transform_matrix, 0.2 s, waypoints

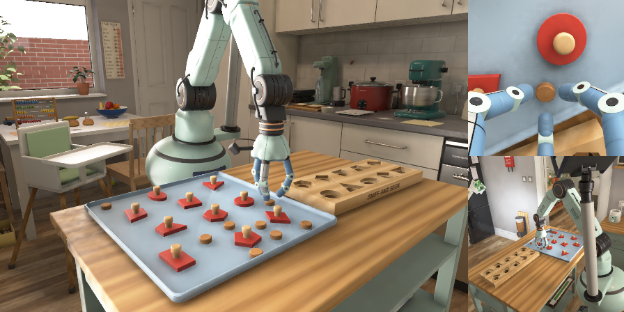R 461 -89 919, 0 0 -100, -49 87 0, 33, tips 0 -25 146, 21 12 146, -21 12 147. Base. Camera 1022 -637 1224, -76 59 -26, 61 79 0
matrix: -0.873 -0.488 0.003 0.461 -0.488 0.873 0.002 -0.089 -0.004 0.000 -1.000 0.919; gripper: 0.033; thumb: 0.000 -0.025 0.146; index: 0.021 0.012 0.146; middle: -0.021 0.012 0.147
base: 0.000 0.000 0.000

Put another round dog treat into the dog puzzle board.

matrix: -0.873 -0.487 0.003 0.462 -0.487 0.873 0.002 -0.090 -0.004 0.000 -1.000 0.910; gripper: 0.032; thumb: 0.000 -0.024 0.146; index: 0.020 0.012 0.146
